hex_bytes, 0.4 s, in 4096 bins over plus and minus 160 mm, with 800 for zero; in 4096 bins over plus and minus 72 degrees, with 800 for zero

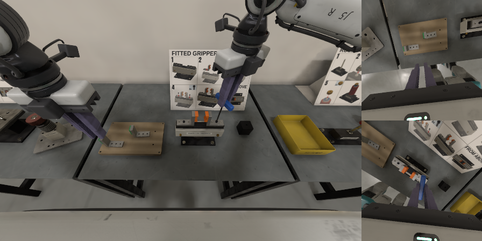R 149 285 305, 0 100 0, 90 0 44, 15. L -247 303 188, 0 100 0, 100 0 -1, 16. Base. Head 0 52. Camera 1361, 0 79 62, 100 0 0

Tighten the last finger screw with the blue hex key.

7FA7F984E800800800F54800800800800800800E00800800800800800
